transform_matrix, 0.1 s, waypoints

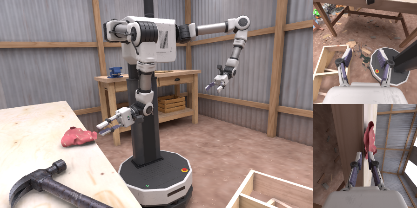R 440 -453 794, 22 -95 -21, 5 -20 98, 16. L 339 253 852, 15 -89 -43, -99 -17 0, 70. Camera 1146 -615 1035, -84 49 -22, 51 86 -6
right matrix: 0.974 0.049 0.219 0.440 0.225 -0.200 -0.954 -0.453 -0.003 0.979 -0.206 0.794; gripper: 0.016
left matrix: 0.073 -0.985 0.154 0.339 -0.422 -0.171 -0.890 0.253 0.903 -0.001 -0.429 0.852; gripper: 0.070

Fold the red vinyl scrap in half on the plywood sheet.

right matrix: 0.974 0.055 0.221 0.446 0.228 -0.212 -0.950 -0.463 -0.006 0.976 -0.219 0.794
left matrix: 0.066 -0.986 0.154 0.340 -0.415 -0.167 -0.894 0.253 0.907 -0.005 -0.420 0.852
